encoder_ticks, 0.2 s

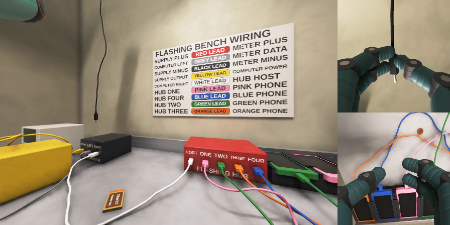R joints 119 74 -68 111 111 -100 -36, 447 -194 214, 0 0 -100, -21 98 0, 21, tips 0 -19 146, 12 19 147, -12 19 147. L joints 147 92 -25 87 -129 113 103, 348 522 716, 92 36 -13, -36 93 0, 1, tips 0 9 144, 12 -7 146, -12 -11 147. Torso joints 407. Base. Head 36 0. Camera 172 53 188, 81 59 0, 59 -81 0
3398,2896,1275,3310,3305,914,1635,21,0,-19,146,12,19,147,-12,19,147,3722,3100,1766,3033,579,3335,3224,1,0,9,144,12,-7,146,-12,-11,147,407,0,0,2048,2458,2048

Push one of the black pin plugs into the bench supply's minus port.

3399,2895,1275,3310,3305,914,1635,21,0,-19,146,12,18,147,-12,18,147,3719,3099,1766,3033,579,3333,3226,0,0,-4,137,12,2,141,-12,3,140,407,0,0,2049,2457,2048
